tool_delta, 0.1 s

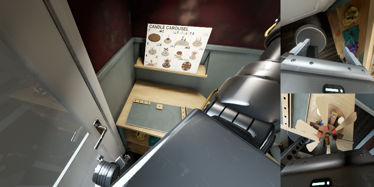R 583 537 324, 0 100 -1, 93 0 38, 16. L -111 689 91, 9 97 24, 72 -23 66, 110. Base. Head -38 47. Camera 749, 0 73 69, 100 0 0

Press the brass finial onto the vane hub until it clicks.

R501499504500500500484 L500500500 B500500500
